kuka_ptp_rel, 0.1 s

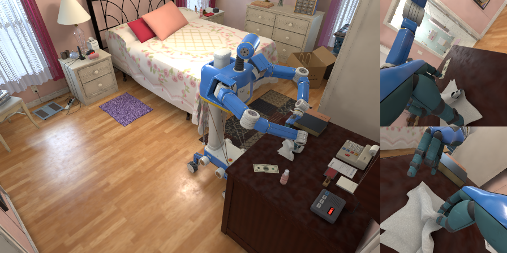R joints 81 40 -87 61 135 -62 -68, 631 -63 879, -10 0 -100, -3 100 0, 0, tips 14 41 122, 21 55 124, 4 57 124. L joints 67 57 -75 106 117 -28 -59, 529 0 906, 21 -33 -92, 8 94 -32, 71, tips 15 12 123, 15 -105 124, 6 -44 74. Torso joints 567. Base. Camera 1011 -1387 2121, -55 51 -66, 69 72 -2

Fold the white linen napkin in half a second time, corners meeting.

L: PTP_REL {A1 0.59, A2 -0.49, A3 -0.47, A4 0.01, A5 -0.57, A6 0.42, A7 0.95}
L: GRIP(69.9)
L: SET_thumb({thumb_x -0.1, thumb_y -2.7, thumb_z -0.1})
L: SET_index({index_x 0.0, index_y 1.5, index_z 0.4})
